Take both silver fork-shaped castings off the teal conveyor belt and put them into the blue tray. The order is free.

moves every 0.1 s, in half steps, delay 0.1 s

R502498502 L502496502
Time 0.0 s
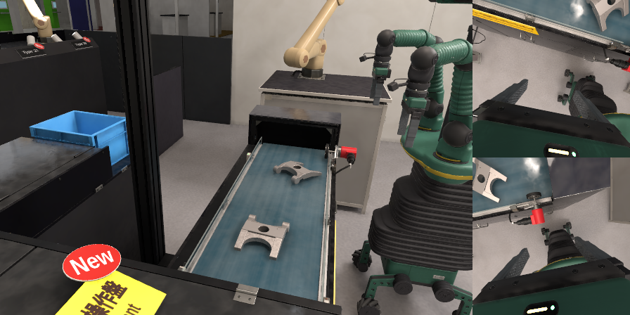C524 R659597637500600500523500597110e728538671 L645602527500600500523500597110e710537573

B501502500
B503508500
L502498500 B506517499
R500498494 B508525498
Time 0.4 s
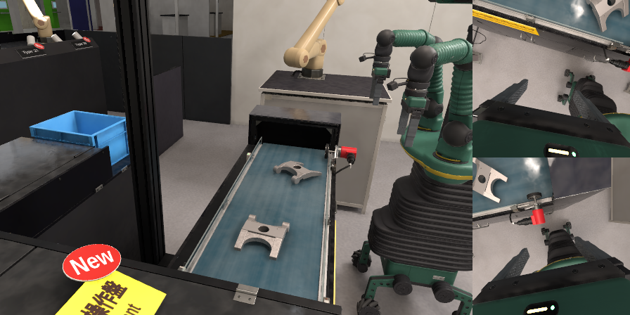C524 R658596636500600500523500597110e727538670 L645601527500600500523500597110e709537571

B511533498
B514540498
B516547498
B518552498
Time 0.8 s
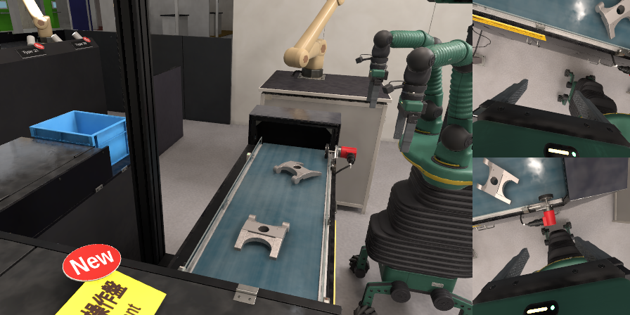C524 R649596622500600500524500597110e720538657 L635601513500600500524500597110e700537559

B520557497
B521561497
B521564497
B522565497
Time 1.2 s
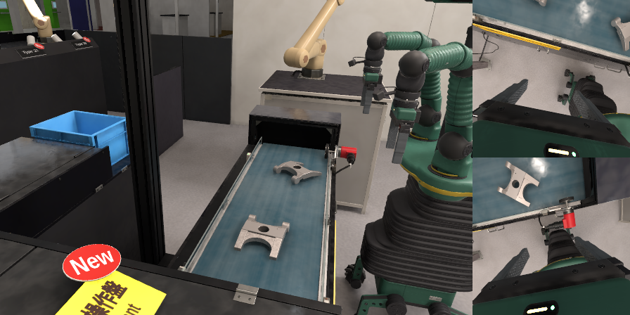C524 R634597600500600500524500597110e706538636 L620601491500600500524500597110e686537538

B523566497
B523566497
B522564497
B521561497
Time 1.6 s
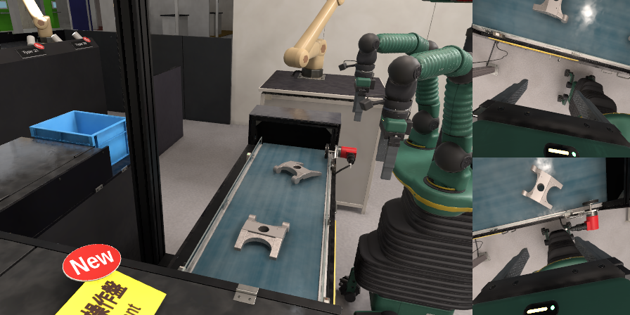C524 R617597575500600500525500597110e690538611 L602602466500600500525500597110e669537513

B520558497
B519553497
B517547498
B514541498
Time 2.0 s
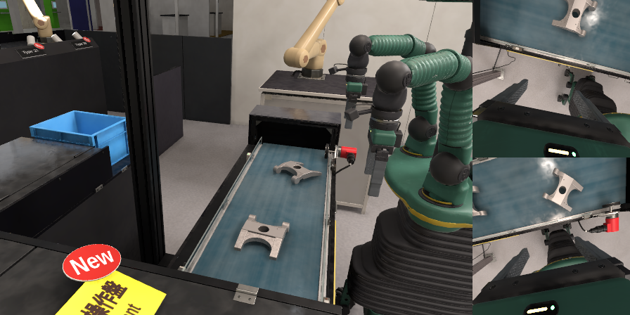C524 R603597554500600501526499597110e676538589 L586602445500600500526500597110e654537491

B511535498
B509527499
B507519500
B504510500
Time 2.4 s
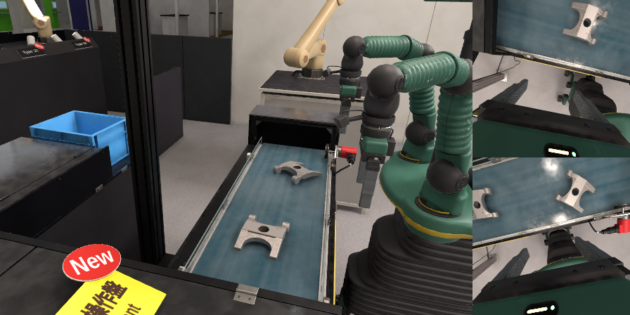C524 R595597542500600501527499596110e667538575 L578602433500600500526500596110e645537478

hold
hold
hold
hold
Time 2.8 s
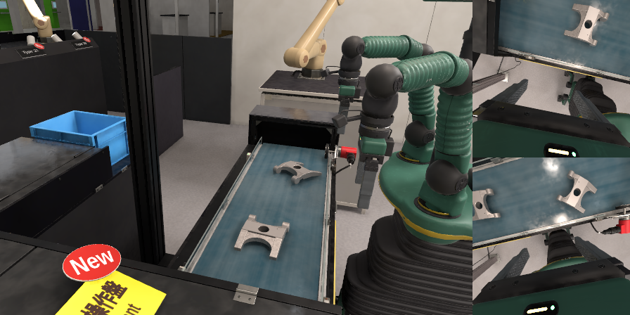C524 R594596542500600500527500596110e666538573 L577601433500600500527500596110e643537476

hold
R492514510500506500500 L484514510
R485530530500512500500 L469528525500502500500
R477546549500518500500 L453542543
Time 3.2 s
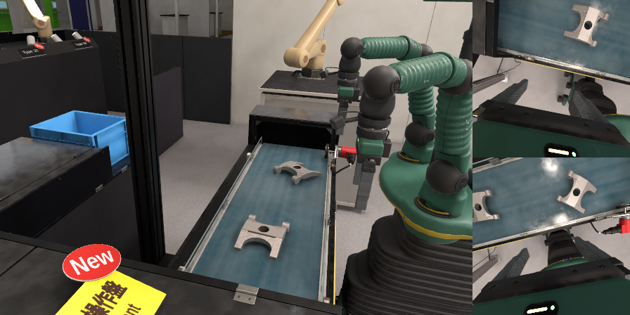C524 R593599543500600500529500596110e665538573 L575604434500600500527500596110e642537475

R471556561500522500500 L441550551500504500500
R468562563500524502500 L435554554500504502500
R468564563500526502500 L433556554500504502500
R471564561500526502500 L433556554
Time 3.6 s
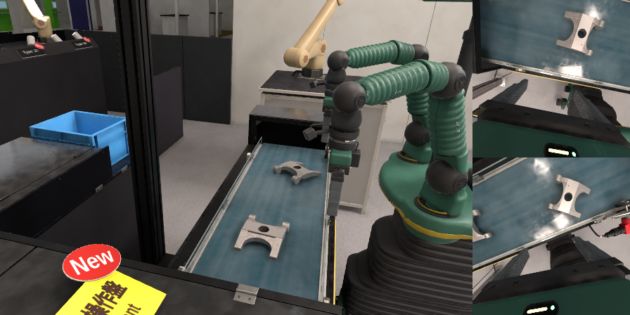C524 R586611555501600500544500590110e662539575 L562615444501600500529500596110e635540475

R470566563500526500500 L433556554500502502500
R468566565500526500500 L431556554500504502500
R468566567502524502500 L429556552500504502500
R470566565502524502500 L431556552500504502500
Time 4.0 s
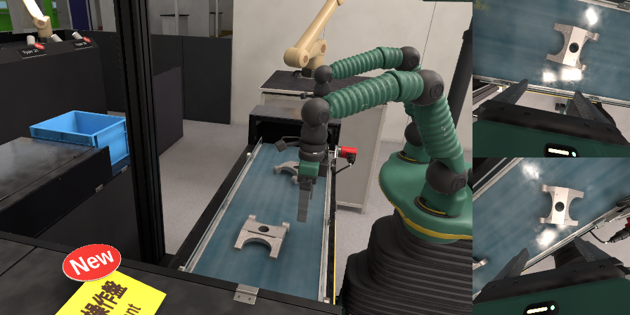C524 R579625568501600500560500580110e656541577 L547627455501600500531500595110e623545476

R472568563500526502500 L435556554500504502500
R473570561500524502500 L435558554500504502500
R473572559500522502500 L437562552
R475568551502520502500 L443564549500502502500
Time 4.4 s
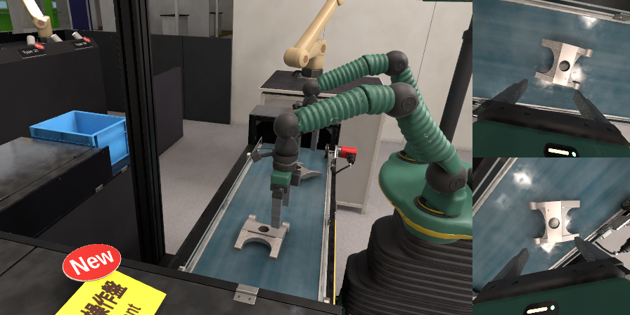C524 R573641580501600500573499568110e648545580 L533640466501600500534499594110e610554478

R479562544502518502500 L451562543500502502500
R487548530500514502500 L465550529500502504500
R493532522500510502500 L480536518500502504500
R500514512 L494518508
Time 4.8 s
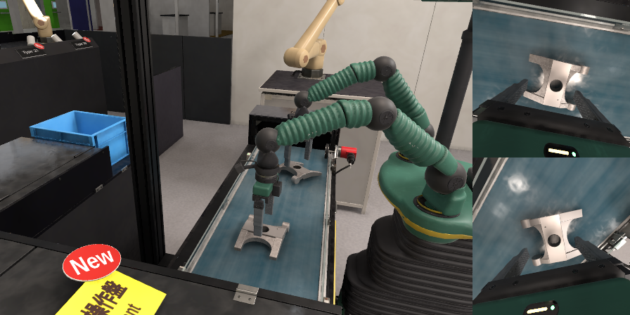C524 R568653588501600500581499559110e640551582 L523653473501600500535500594110e600564481

hold
R504498500
hold
hold
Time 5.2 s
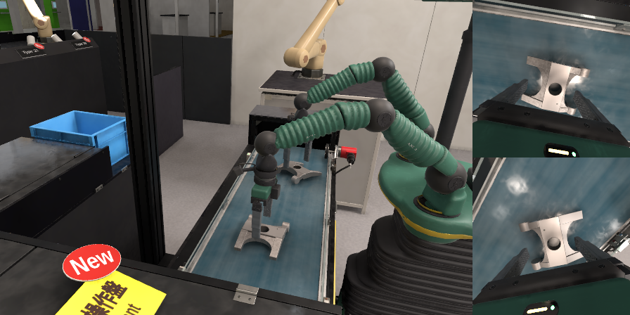C524 R568655589500600500581500558110e639552583 L523655474500600500535500594110e599566481

hold
hold
R504494502 L506494502
L506492502
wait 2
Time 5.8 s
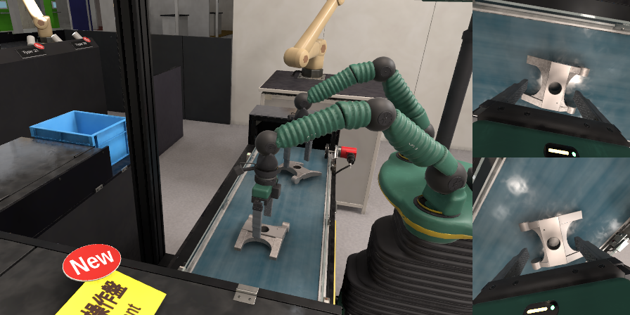C524 R568654589500600500581500558110e639551583 L523654474500600500535500594110e599565481

hold
R508512504500500500482 L506514504500500500482
R514528506500502500500 L510530506
R514538504 L510538506
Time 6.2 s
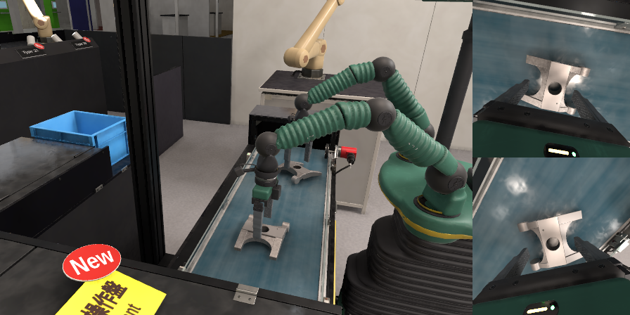C524 R569656590500600501582499558100e639551583 L524656474500600500535500594096e599565481

R510538502 L508536506
R508532502 L506532504
R506526502 L504524502
R504514502 L504512502
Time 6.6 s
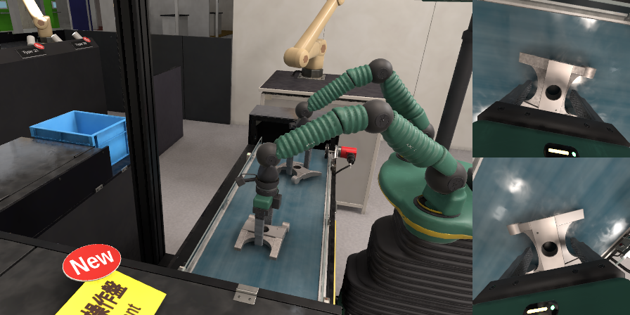C524 R571664590500600500582499557092e637553583 L525664475500600500535500594092e598567482

R502504500
hold
L504496500
hold
R502498502500500500460 L502496500500500500460
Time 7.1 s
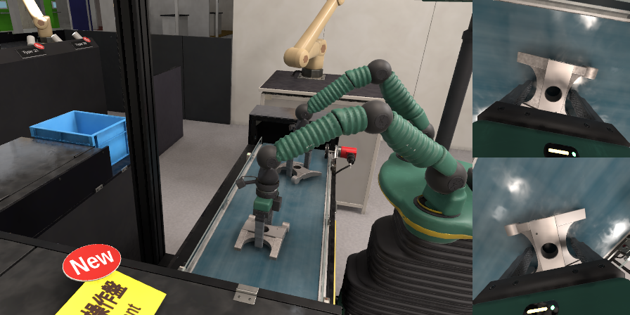C524 R571666590500600500582499557092e636554583 L525666475500600500535500594092e598567482

R502498502500500500460 L502496502500500500460
R502496502500500500460 L502496502500500500460
R502496502500500500460 L502496502500500500460
R502496500498500502490 L502496502500500500490
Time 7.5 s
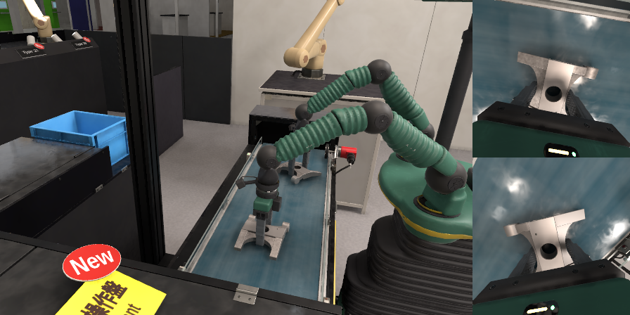C524 R571666590501600501582499557067e636554583 L525666475500600500535500594067e598567482

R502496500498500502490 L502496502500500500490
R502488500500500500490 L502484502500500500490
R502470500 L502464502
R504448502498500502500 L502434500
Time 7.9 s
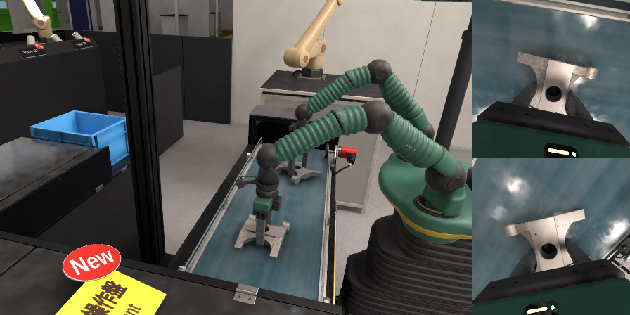C524 R571665590501600501582499557067e636554583 L525665475500600500535500594067e598567482

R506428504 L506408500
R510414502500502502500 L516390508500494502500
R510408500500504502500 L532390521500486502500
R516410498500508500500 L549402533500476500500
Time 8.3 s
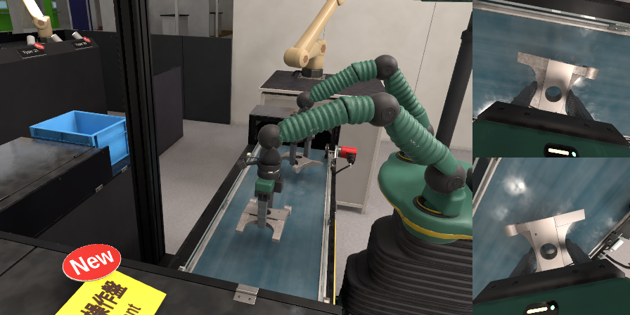C524 R571651590500600500582500557067e641550583 L526648476500600500532500595067e602562482

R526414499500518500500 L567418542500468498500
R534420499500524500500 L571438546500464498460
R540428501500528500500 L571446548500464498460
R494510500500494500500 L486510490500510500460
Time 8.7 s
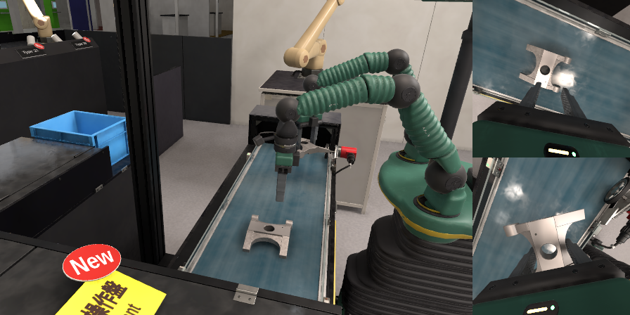C524 R577635590500600500589500545067e650544582 L538632484499600500510500599042e615550486

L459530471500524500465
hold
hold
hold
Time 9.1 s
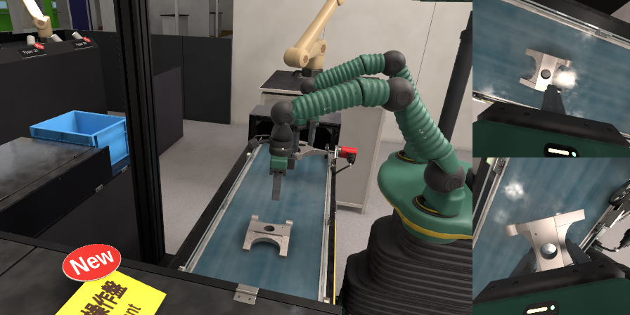C524 R573640590501600500587499549067e648545582 L533635482500600500517500598000e612552486

L506514492500502502540
L494546486500504500540
L484572480500508500540
L483580478500508500540
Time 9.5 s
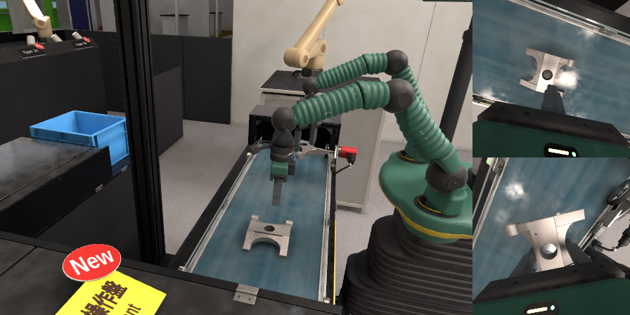C524 R575639590500600500587500549067e648545582 L533641480499600500519500598000e611553485

L488566480500508500540
L494544486500506502540
L498520492500502502540
L502504498500500502540
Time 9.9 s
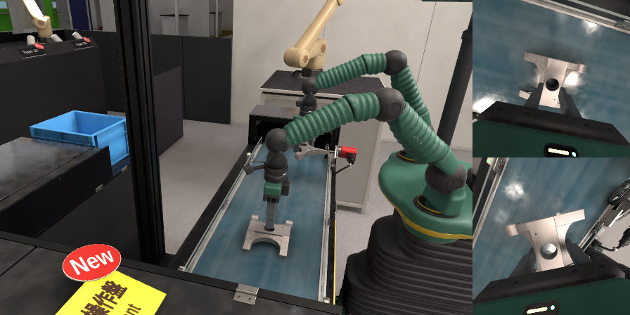C524 R574639590501600500587500549067e648545582 L530654476500600500524500597045e605559483

L504496502500500502540
L504494502498500500540
L504494500498500500529
L502496500500500500500
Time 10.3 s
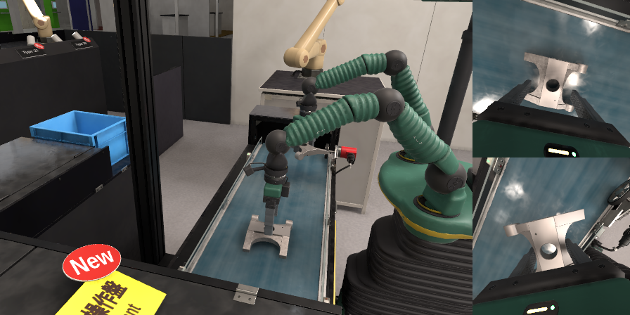C524 R574639590501600500587500549067e648545582 L530654476499600500524500597102e604559483

hold
hold
L502512500500500500482
L500530502
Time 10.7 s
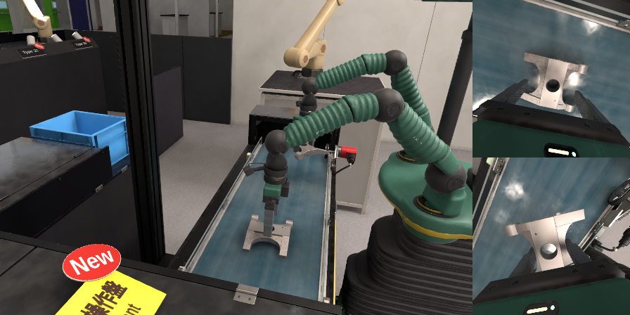C524 R574639590501600500587500549067e648545582 L530655476499600500524500597109e604559483

L500538502
L500536502
L500530500
L502524498
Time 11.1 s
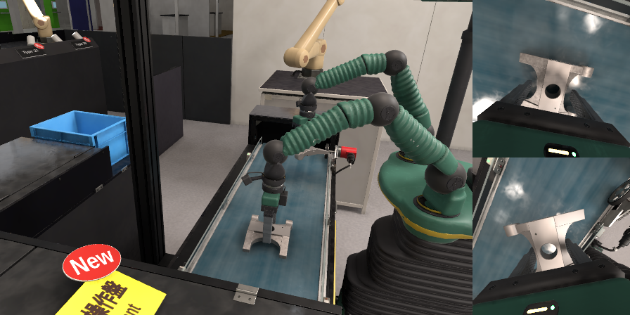C524 R574639590501600500587500549067e648545582 L529663476500600500524500597092e602562483

L502512498
hold
hold
L504496502
hold
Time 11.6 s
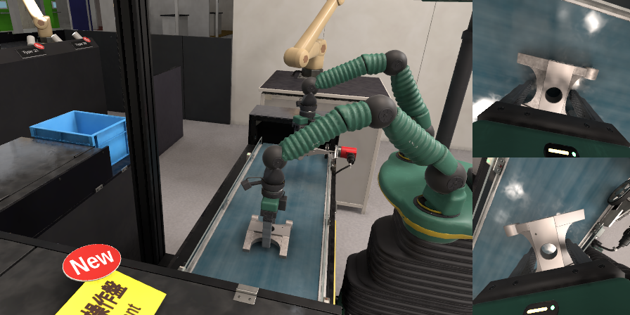C524 R574639590501600500587500549067e648545582 L529666476500600500524500597092e600564483

L504496500500500500460
L504496500500500500460
L504496500500500500460
L504496500500500500460
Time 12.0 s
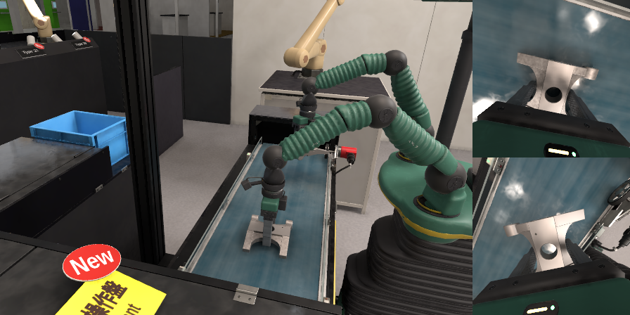C524 R574639590501600500587500549067e648545582 L529666476500600500524500597069e600563483

L504496500500500500490
L504496500500500500490
R506490500500502502500 L504484502500500500490
R512484500500506502500 L504462502
R520478500500510500500 L504430500
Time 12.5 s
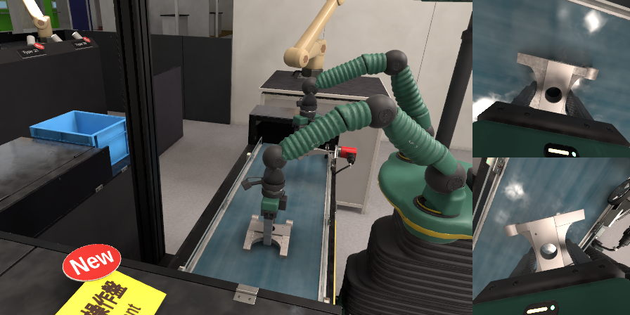C524 R574639590500600500587500548067e649545582 L529665476500600500524500597067e600563483

R526472501500514500500 L506402498
R530468499500516502500 L514386504500494502500
R532466499500518502500 L530390517500484502500
R532466501500520500500 L545404531500476502500
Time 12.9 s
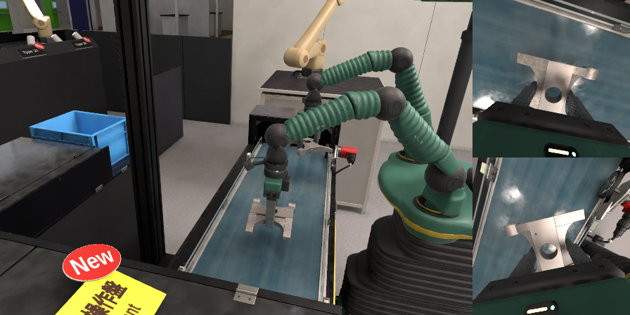C524 R579635589500600500592500539067e653542581 L531647477500600500521500598067e606558483

R532466505498522500500 L559420541500468500500
R532468503498522500500 L565432548500464498500
R534468501500520502500 L567438550500464500500
R534466499500520502500 L567442550502464500500
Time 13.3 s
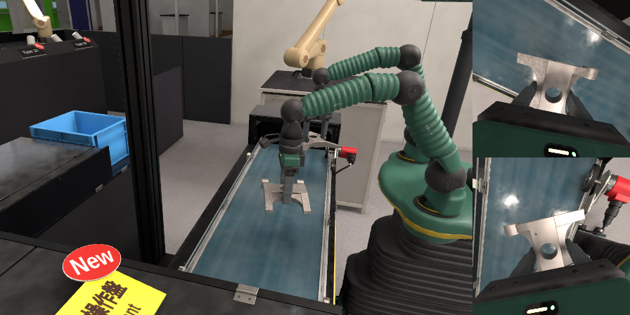C524 R585629590500600499597500524067e660540581 L542633485499600500498500600067e618548487

R534466499500522500500 L567448548502464500500
R532466501500522500500 L567454546500464498500
R532466501500520500500 L563460546500464498500
R534464503500520500500 L561464545502464500500
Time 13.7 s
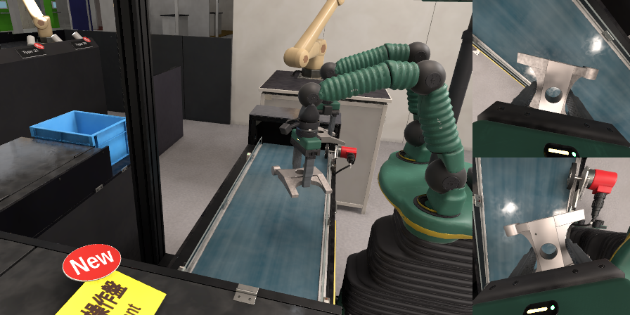C524 R591624590499600500600501508067e667537581 L555624495499600500472500596067e631541489

R534464503500520500500 L559466545502464500500
R534466503500522502500 L559468545500464500500
R534468501500522500500 L559470545500464500500
R534468499500520500500 L561470543500464500500
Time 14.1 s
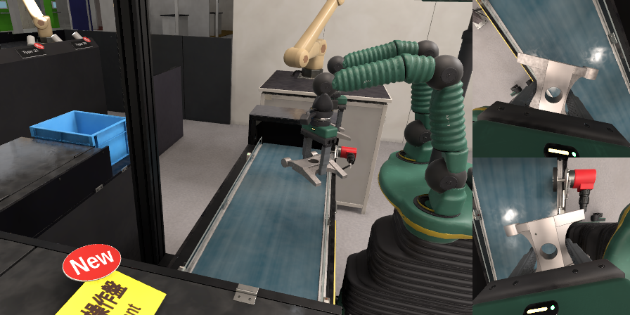C524 R597618590499600500600501493067e674536580 L566619504499600500447500585067e642537489

R532468499500520500500 L559468541502464500500
R530470499500518500500 L557470541502466500500
R524472499500514500500 L555472541502466500500
R518478498500510500500 L549474535500472500500
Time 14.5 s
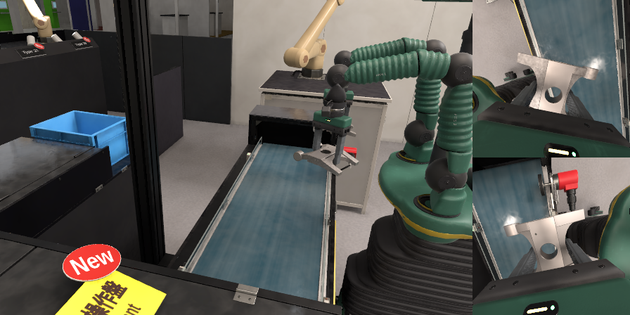C524 R603613590500600500598500479067e680535580 L578614513499600500427499568067e651535488

R514482500500508502500 L537478523500480500500
R512486500500506502500 L524486513502488500500
L512490504
hold
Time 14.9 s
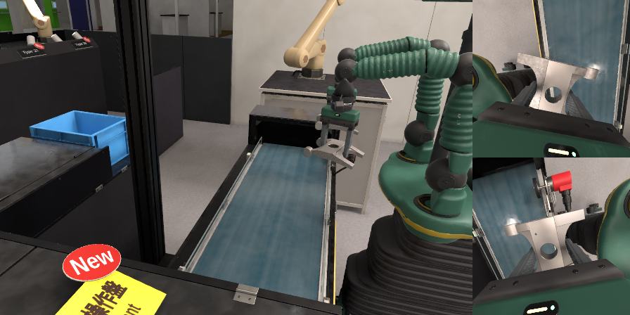C524 R605611590499600499596501474067e684535580 L584612518499600500418499558067e656535486

L502492498500500500500
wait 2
R504492498
R504492496
R504492496
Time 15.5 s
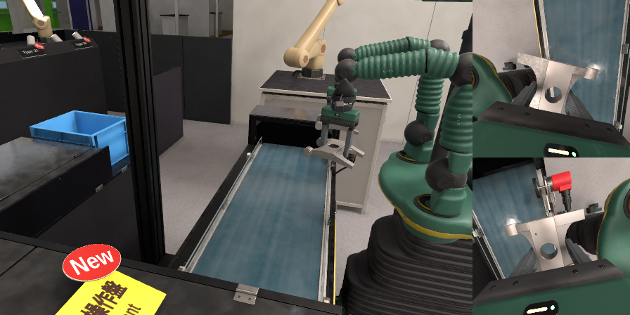C524 R605611590499600500597501474067e684535580 L584611517499600500418499558067e656535486

hold
R504492498
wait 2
B500499500
B500495500
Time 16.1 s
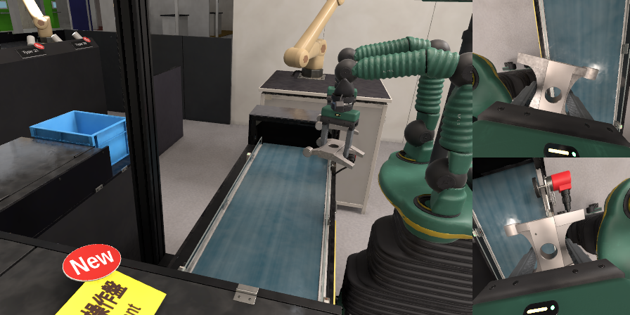C524 R605611590499600500597501474067e684535580 L584611517499600500418499558067e656535486

B499490500
R506494504500500500500 L506492504 B498485500
B498480500
B498475500
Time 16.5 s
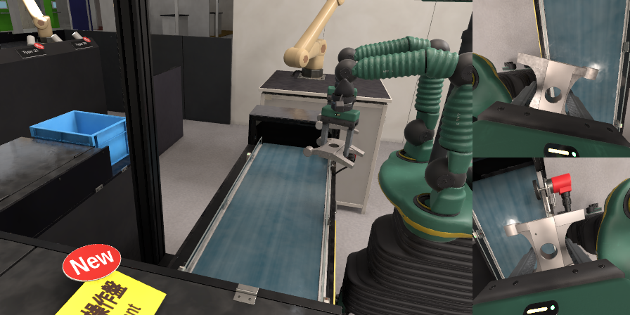C524 R606611592499600500597501474067e685535584 L585612520500600501418499558067e657535490

B498471500
B497467500
B496462500
B496457500
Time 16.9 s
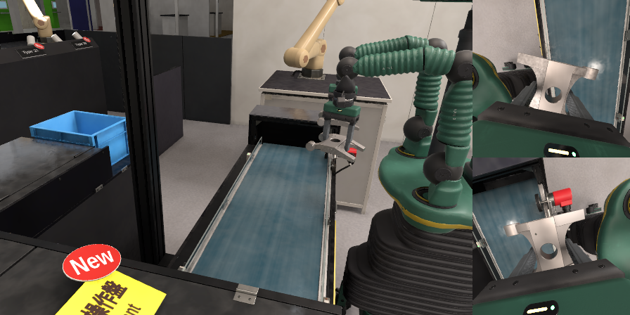C524 R611611605499600500597501474067e690535596 L589612533500600500418499558067e662535502

B496453500
B496449500
B495446501
B495442501
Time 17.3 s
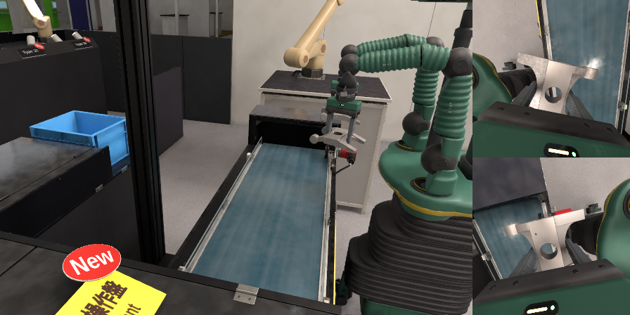C524 R618611624499600500597501474067e697535615 L597612551499600500418499558067e669535521

B494439500
B494436500
B494434500
B494432500
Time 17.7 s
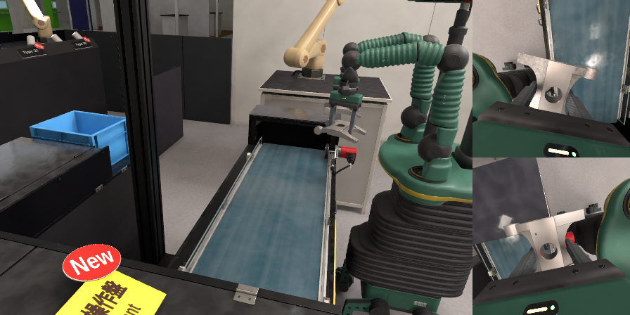C524 R627611649499600500597501474067e706535640 L606612576500600500418499557067e678535545

B494430500
R504492500 B494429500
B493427500
B493426500
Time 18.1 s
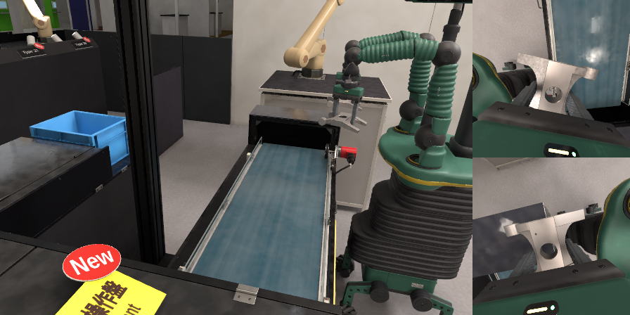C524 R638611677499600500597501474067e716535668 L617612605499600500418499557067e689535574

B493426501
B494426501
B494426500
B493427500
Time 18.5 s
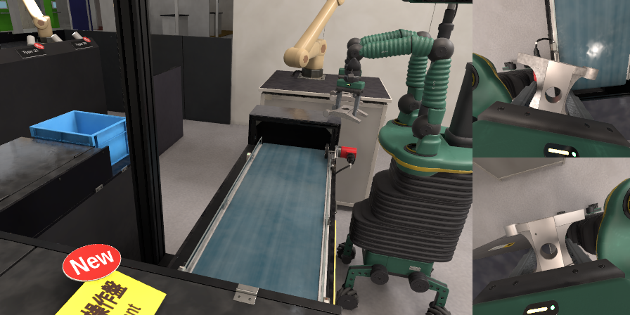C524 R649611708499600500597501474067e728535699 L628612635499600500418499557067e700535604

B493428500
B493429500
B494430500
B494432500
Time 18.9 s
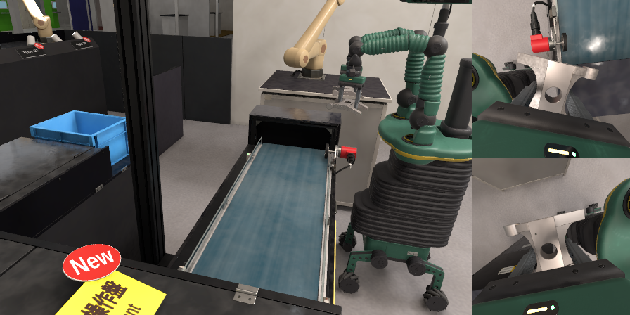C524 R661611738499600500597501474067e739535729 L639611665499600500418499557067e712535634

B494435500
B494438500
B495440501
B495443501
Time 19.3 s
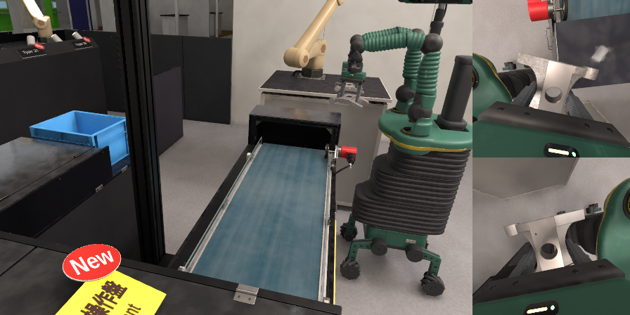C524 R671611765499600499597501474067e749535756 L650611693499600500418500557067e722535661

B495447500
B496451500
B496454500
B496458500
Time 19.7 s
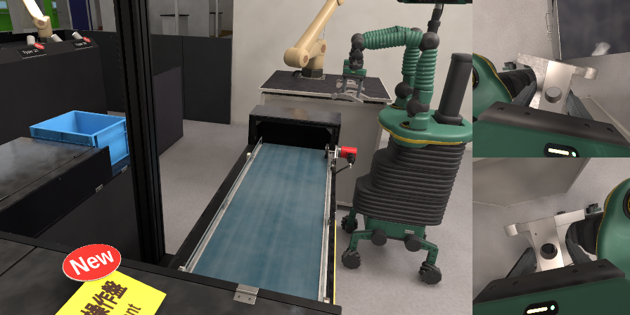C524 R679611787499600499597501474067e757535778 L658611715499600500418500557067e730535683

B497463500
B497468500
B497472500
B498477500
